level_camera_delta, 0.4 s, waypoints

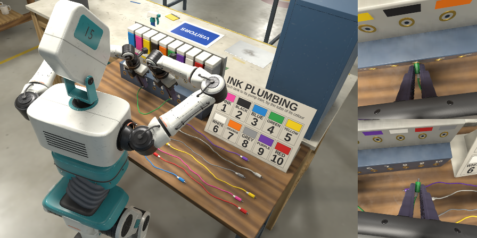R 3 921 1136, 30 93 23, 61 0 -79, 13. L -156 1010 1340, 22 93 29, 79 0 -61, 13. Base. Camera 1071, 2 69 73, 100 -3 0

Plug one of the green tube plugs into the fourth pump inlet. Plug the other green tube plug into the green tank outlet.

R501500501500501500487 L505500505501500499487 B500500500
